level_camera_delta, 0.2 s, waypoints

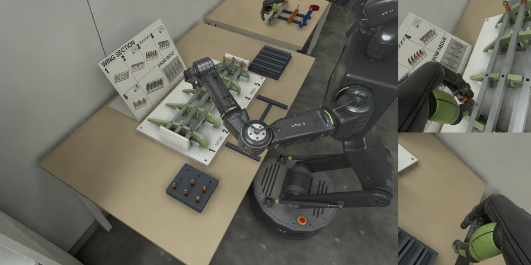R 365 701 1326, 0 100 -1, -90 0 44, 11, tips 15 28 125, 15 65 126, 7 43 74, -10 40 66, -22 39 60. L -6 738 823, -5 100 5, 26 6 -96, 3, tips 15 -39 124, 24 -57 125, 5 -58 124, -10 -43 56, -22 -42 51. Base. Camera 884, 0 78 62, 100 0 0

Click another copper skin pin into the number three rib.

R500500500500500500501t500500500i500500500m499501500r500500500l501500500 L515510580500500501497t502488496i498507497m501505498r500501500l501500500 B500500500
